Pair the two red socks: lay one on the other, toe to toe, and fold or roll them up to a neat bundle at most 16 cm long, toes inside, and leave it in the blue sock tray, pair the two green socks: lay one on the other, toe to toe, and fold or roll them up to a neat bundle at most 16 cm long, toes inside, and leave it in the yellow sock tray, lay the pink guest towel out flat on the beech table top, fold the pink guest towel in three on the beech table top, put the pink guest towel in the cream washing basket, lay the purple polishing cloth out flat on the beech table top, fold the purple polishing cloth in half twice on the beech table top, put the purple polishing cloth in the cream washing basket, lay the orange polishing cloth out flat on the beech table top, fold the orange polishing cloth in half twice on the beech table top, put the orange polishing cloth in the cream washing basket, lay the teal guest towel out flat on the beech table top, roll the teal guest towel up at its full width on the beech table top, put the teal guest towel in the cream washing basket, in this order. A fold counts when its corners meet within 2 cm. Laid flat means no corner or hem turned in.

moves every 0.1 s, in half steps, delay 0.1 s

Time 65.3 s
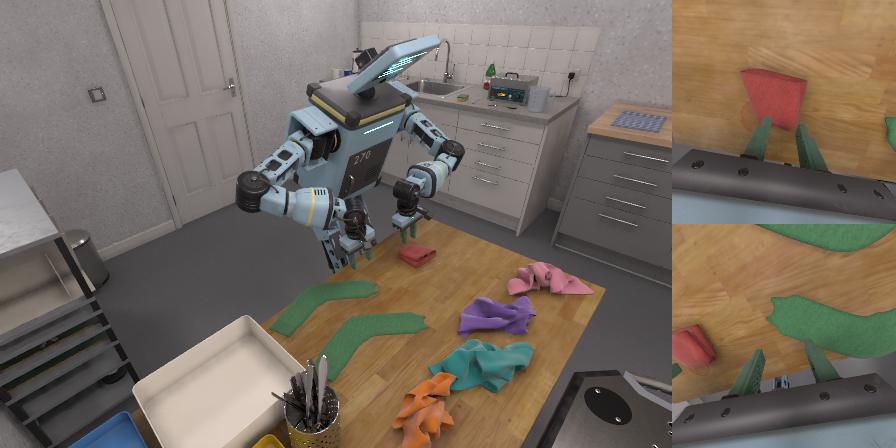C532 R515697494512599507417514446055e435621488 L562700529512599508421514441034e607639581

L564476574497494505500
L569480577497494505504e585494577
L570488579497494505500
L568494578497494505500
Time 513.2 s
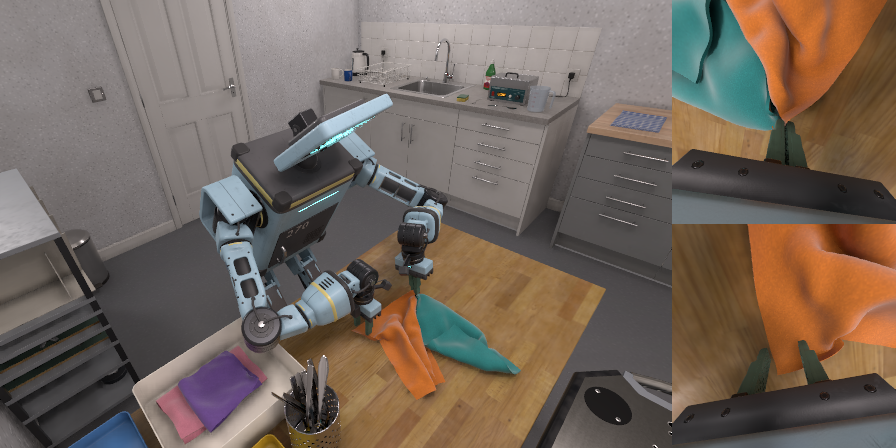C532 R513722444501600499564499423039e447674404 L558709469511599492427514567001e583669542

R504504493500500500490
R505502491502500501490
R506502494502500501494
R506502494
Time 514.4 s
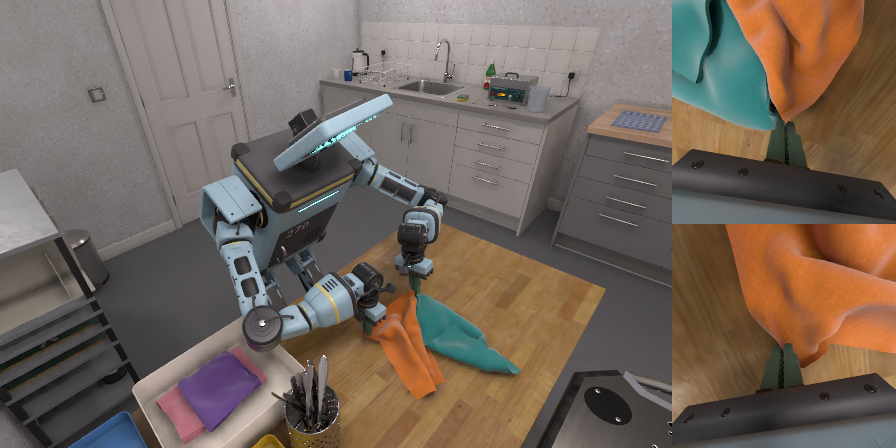C532 R516722441501600499564499423003e448673404 L558709469511599492427514567001e583669542

hold
hold
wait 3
R500500500 L499506502498500496500
R498496499e500492496 L496510502494500494500
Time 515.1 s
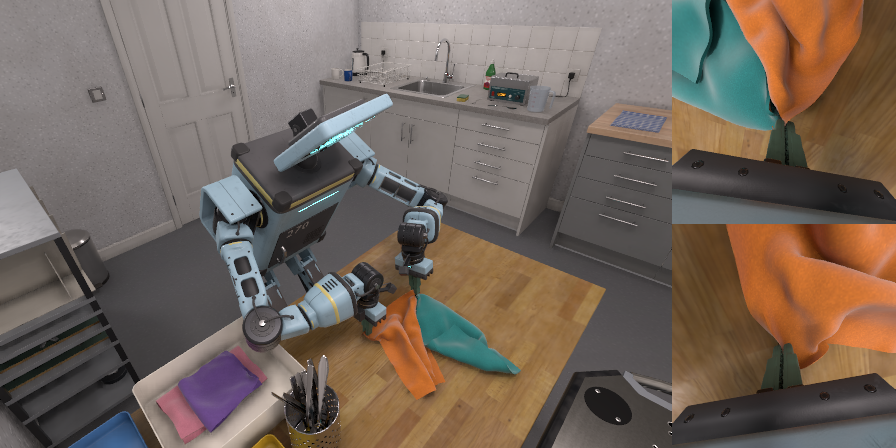C532 R516722441501600499564498423002e448673404 L558709469511599492427514567001e583669542

R497492501 L491514504494500494500
R499490502 L489514503492500493500
R499490502 L491514504492500493500
R500492500 L494512503494500494516
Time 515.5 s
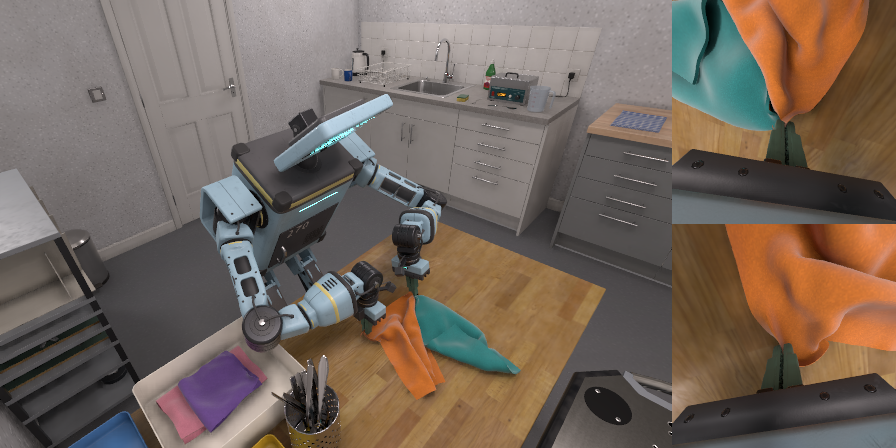C532 R515721441501600499564498423002e448672403 L556712469516598487428520567001e582671544

R500496500
L500502500498500499500
L500500500
R500500500
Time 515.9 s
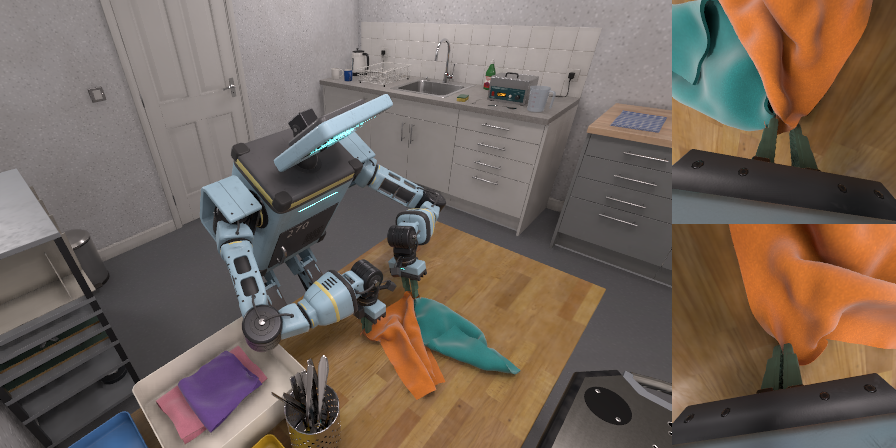C532 R515720441501600499564499423002e448672403 L556713470518597484429524566017e582672545

hold
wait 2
L495502504500500500497
L493502508
L492502509500500500496
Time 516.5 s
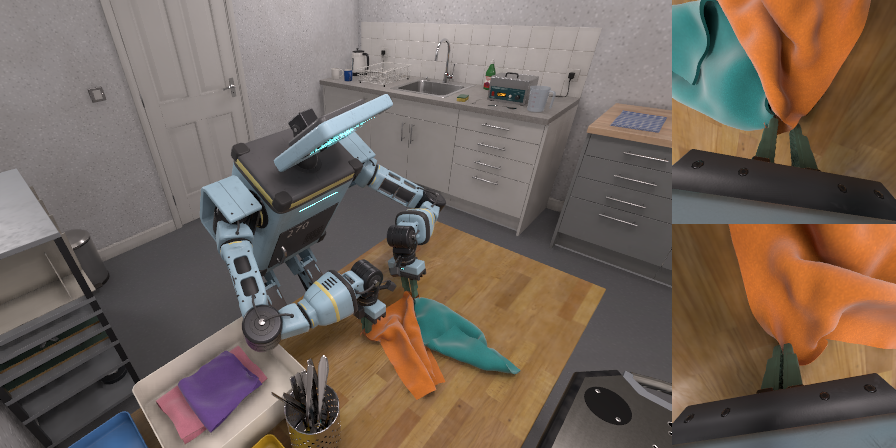C532 R515720441501600499564499423002e448672403 L555714470518597484429524566015e582672545

L492502509
L491502508
L492500507
L494500503
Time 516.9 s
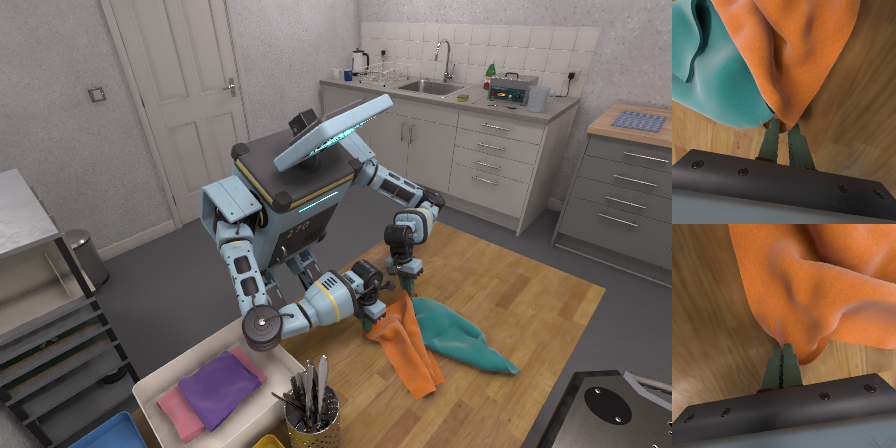C532 R515720441501600499564499423002e448672403 L553714472518597484429524566013e582673546

hold
L500500500
hold
L500500500500500500496
L499502502
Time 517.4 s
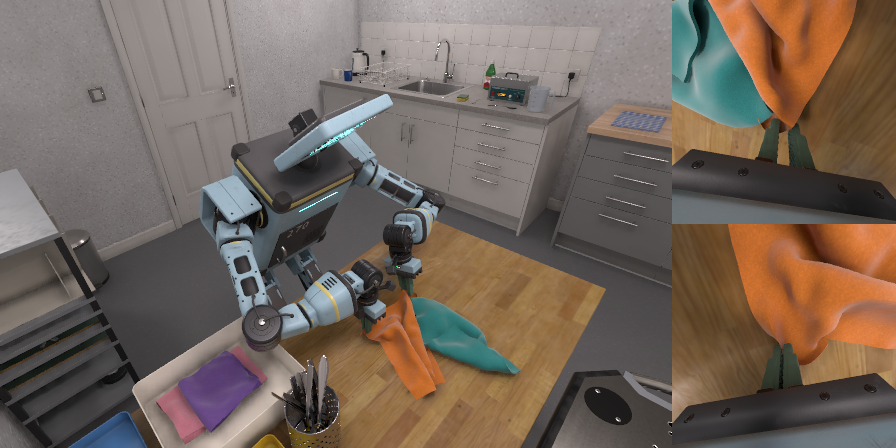C532 R515720441501600499564499423002e448672403 L553714472518597484429524566013e582673546

L499504502500500500497
L499506502
L499506502
L498506503
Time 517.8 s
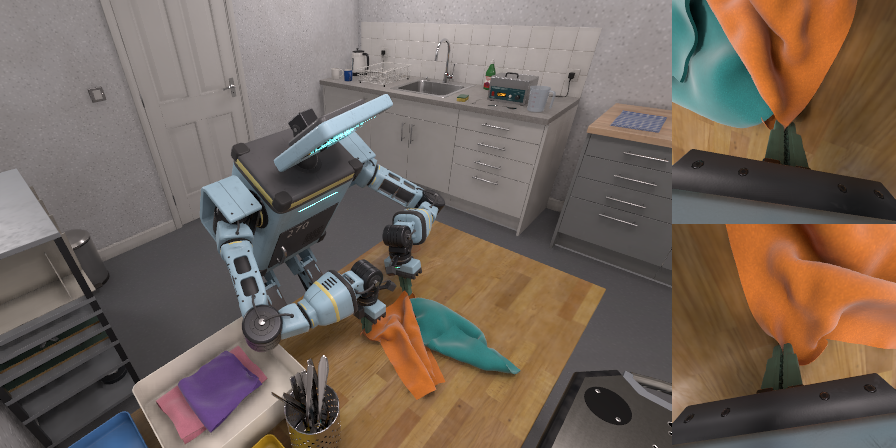C532 R515720441501600499564499423002e448672403 L552715473518597484429524566003e582673546

L498504503
hold
hold
L500500500500500500495
hold
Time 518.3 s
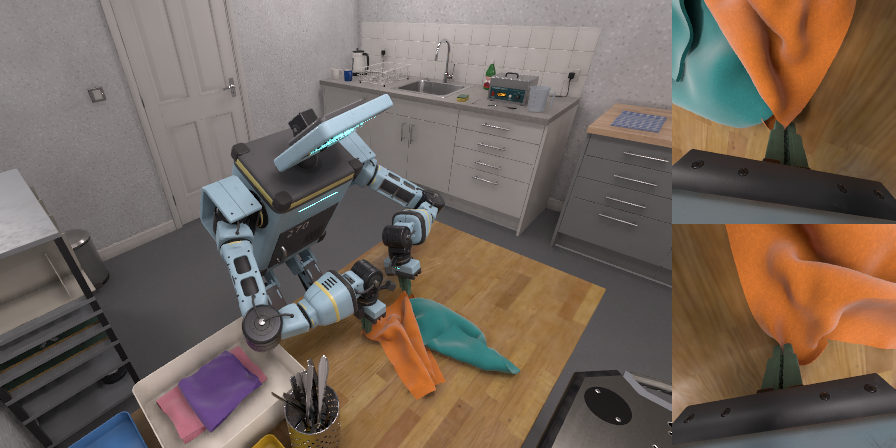C532 R515720441501600499564499423002e448672403 L552715473518597484429524566003e582674547

hold
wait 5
R494494503500498500500 L495498509502500501500
R487488506498498499500 L491494516502500504500
R486484508498498499500 L485488522504502505500
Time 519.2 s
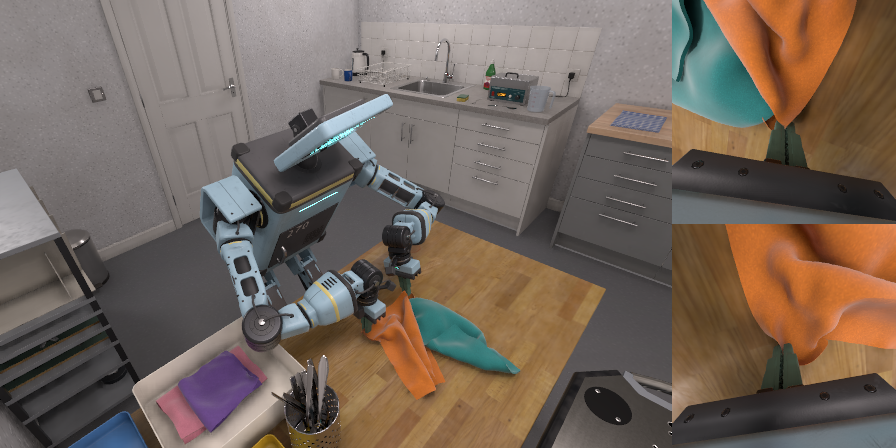C532 R515719441501600499565499424002e448672403 L552715474518597484429524566001e582674547

R486482508498498499500 L483486525504502505500
R486482508498496499500 L484486528504502505500
R485484510 L486486529504502505500
R485484510498498499500 L484484528504502505500e508486509
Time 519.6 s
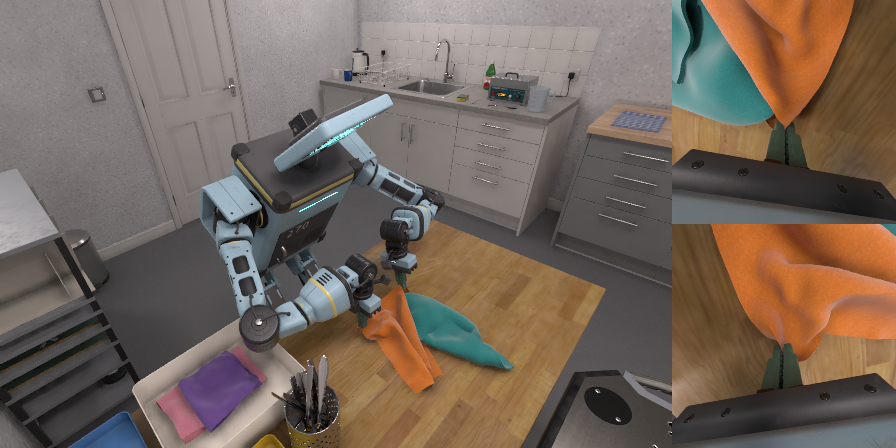C532 R512716443502600497566497425002e447671402 L549713479515598487429520567001e582673549

R485484510499498497500 L486482524504502505500e512476507
R488484509499496497500 L488484521504502505500e513474505
R489486507 L490488517504502505500
R493490505 L494494510
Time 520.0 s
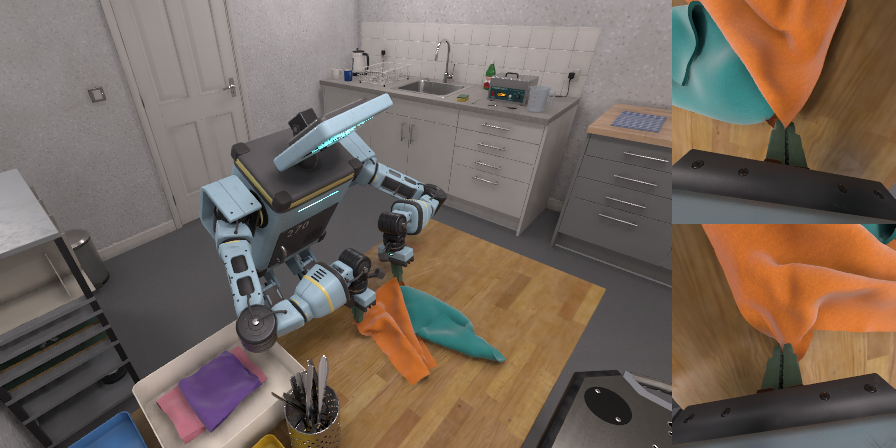C532 R509712445504600497568495426002e446670401 L546709484511599489429516569001e584669551

Le503492502
hold
hold
L500500500
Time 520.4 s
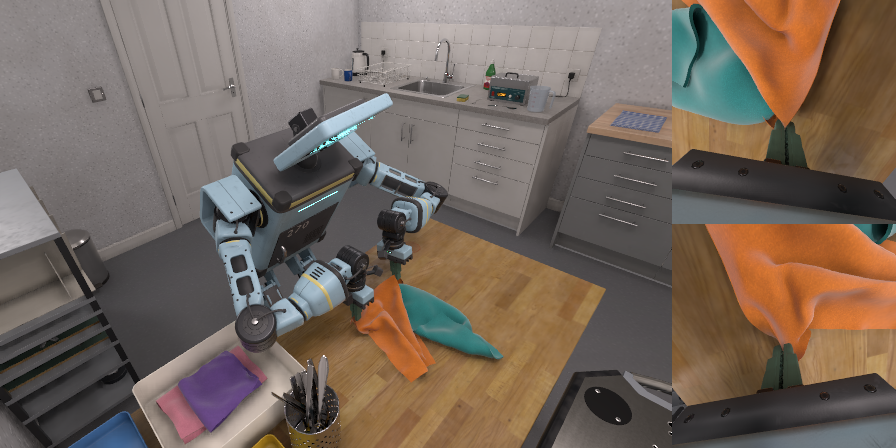C532 R508711445504600497568495427002e445669401 L545708485510599490429514569001e585667551

hold
R501496498498500499500 L500494500
R501482498e500492504 L502484501e495496504
R501466498e497482510 L503468499e492484507
R501454498e496468511 L501454498e490468506
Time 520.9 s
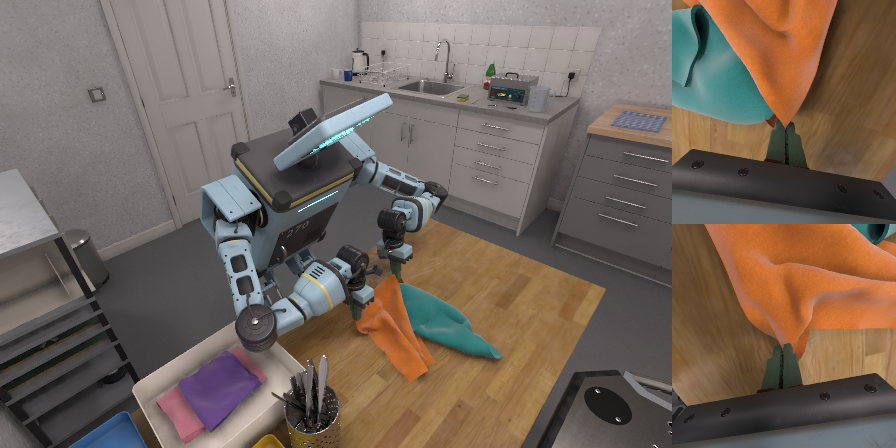C532 R508709445504600496568494427002e446669401 L545707486510599490429514569001e585667551

R501446498498498499500e497460510 L500446500498500499500e491460504
R501446498e497458510 L500446500e491458504
R500450500e495456509 L500450500e491458504
R500454500e494456510 L501454498e490456506
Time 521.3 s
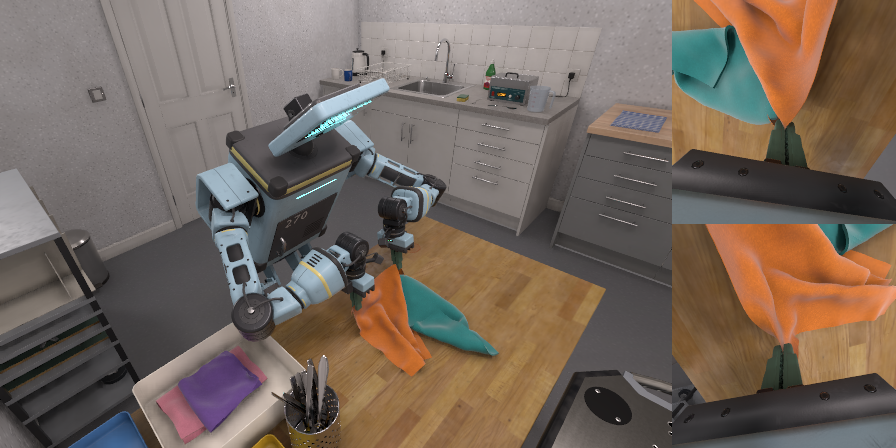C532 R508698445505600495568493427002e445661403 L545695485511599489429515569001e583659552

R500458500e491454511 L500458500e489456507
R500458500498500499500e490454513 L500456500e488454509
R500458500e489452515 L500458500498500499500e487452511
R500460500e487452515 L500460500e486452513
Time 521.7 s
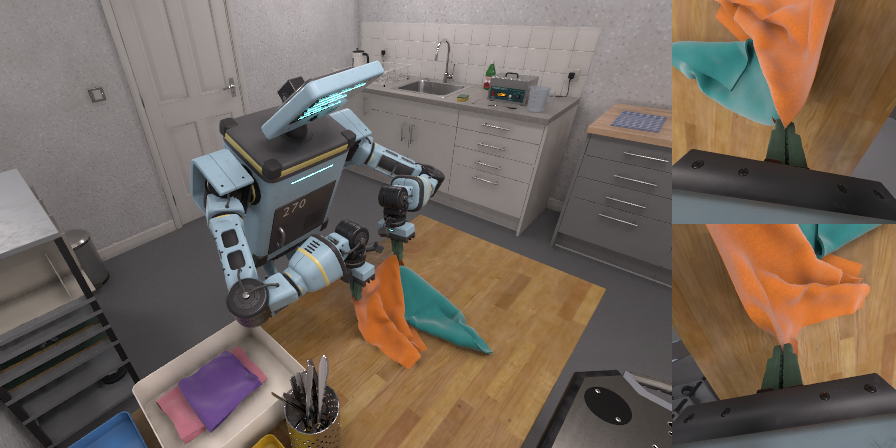C532 R508688445505600495568492427002e443651405 L546685485511599489429515569001e581649554

R499464502502500501500e486454517 L499464502500500500500e483454513
R499474502e484460521 L496474502503500502500e480460514
R498490503502500501500e483472522 Le478472515
R496504502503500502500 L499504502
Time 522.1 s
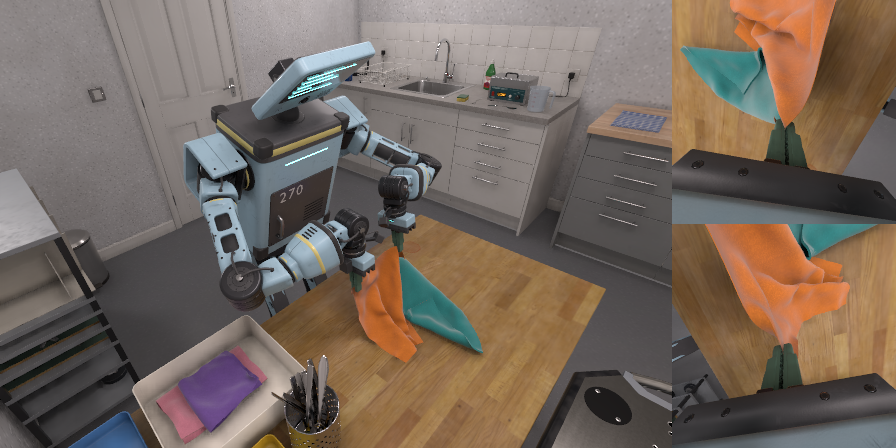C532 R508680445505600495568493427002e440641409 L545678485511599489429515569001e577640556

R497508501 L499506502501500503500
hold
L501492498
hold
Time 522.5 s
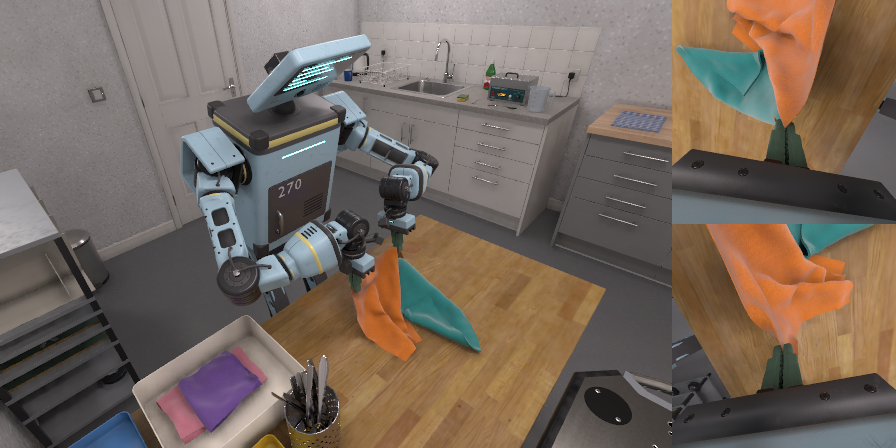C532 R508681445504600497568495427002e439640411 L545679486509599490429513569001e575639558

hold
hold
R500498500
hold
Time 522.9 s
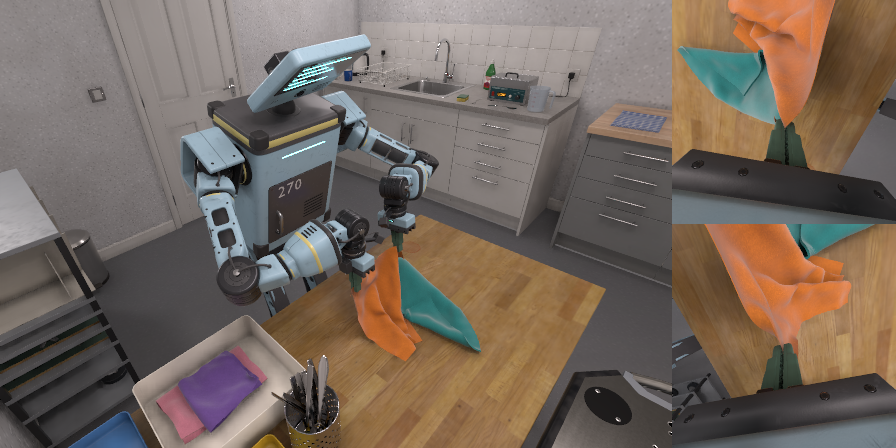C532 R508681445504600496568495427002e439640411 L545678486509599490429514569001e575639558

hold
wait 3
R500496500 L502496501
R504484500498500499500e507484492 L505484499
R508468498498500496500e512468486 L511468497499500497500e512476495
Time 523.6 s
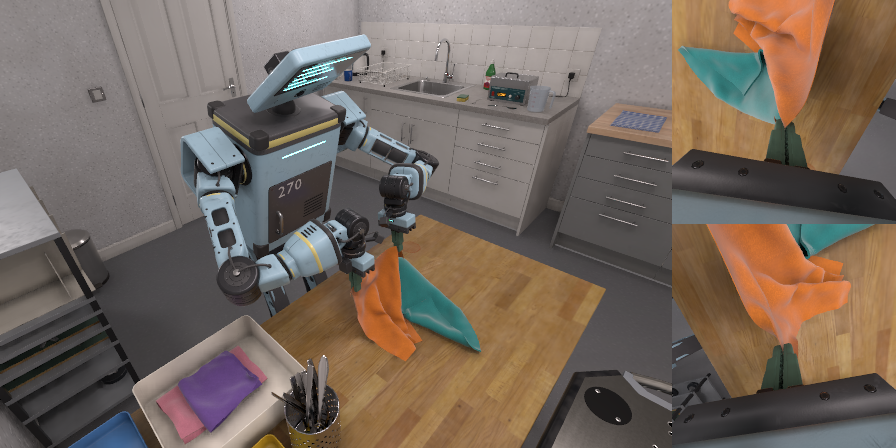C532 R508681445504600496568495427002e439640411 L545678486509599490429514569001e575638558

R514456499496500495500 L515458497e518458497
R519448499498498496500e520454489 L522452499499502497500
R525442501498498496500e528444488 L527446502e518456506
R530440501498500496500 L532444505498500499500e523444513
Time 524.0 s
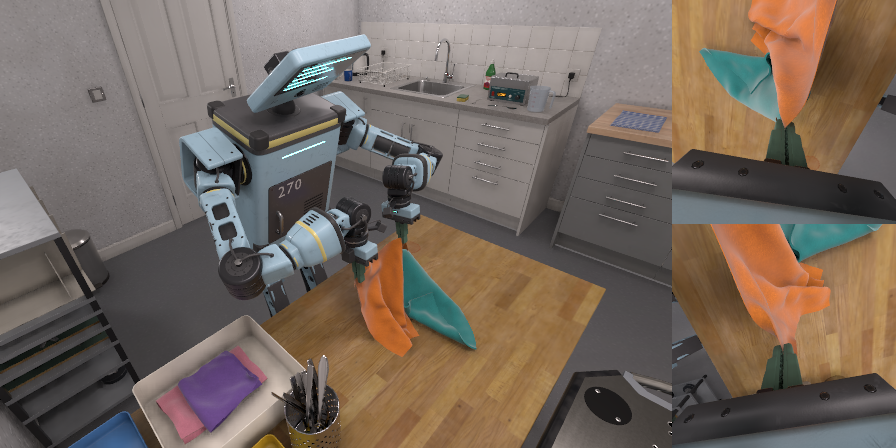C532 R511671445507600494569491428002e442632409 L549669485511599489430516570001e578632557

R535438507498500496500e536442498 L539440509497500498500
R540438511496498495500 L545440514498500496500
R547438515497498494500e544448512 L552442518
R550444522499498495500e547446515 L557446521499500497500
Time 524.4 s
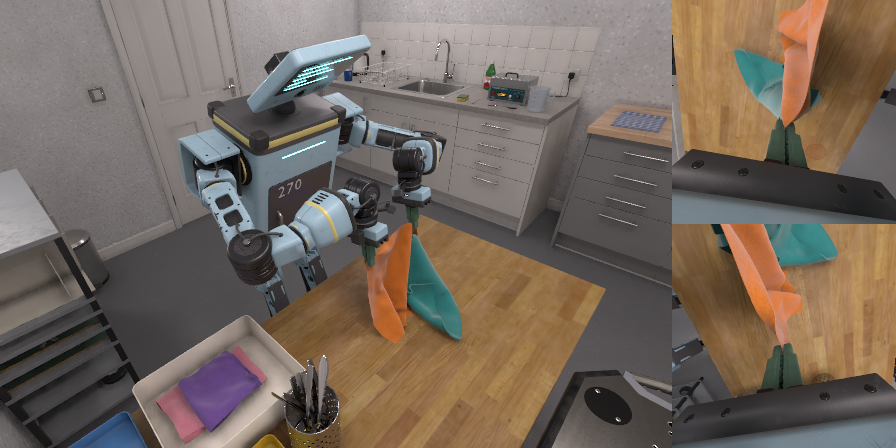C532 R519658447510599492569487429002e450620408 L558656488513598487430518569001e582621561

R555444525496500495500e551438520 L562450524
R557452529496500495500 L565456528498500496500
R560458532496498495500 L564460533
R560464532499498495500 L564464533
